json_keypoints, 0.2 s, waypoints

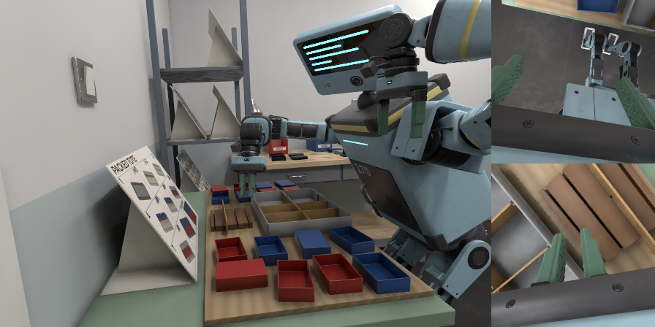R 536 5 96, 16 36 -92, 91 -42 -1, 18. L 213 297 295, 0 0 -100, 0 -100 0, 110. Base. Camera 610 909 344, -8 -98 -16, -99 9 -5
{"right": {"points": [516.4, -38.9, 206.4, 518.3, 13.1, 96.5, 553.1, -3.2, 96.1]}, "left": {"points": [212.6, 297.5, 415.0, 212.5, 232.5, 295.0, 212.6, 362.5, 295.0]}, "base": [0.0, 0.0, 0.000]}

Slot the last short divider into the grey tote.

{"right": {"points": [545.9, -43.7, 205.9, 540.6, 8.7, 96.4, 577.5, -2.2, 96.1]}, "left": {"points": [212.7, 297.4, 415.1, 212.6, 232.3, 295.1, 212.7, 362.3, 295.1]}, "base": [0.0, 0.3, 0.000]}
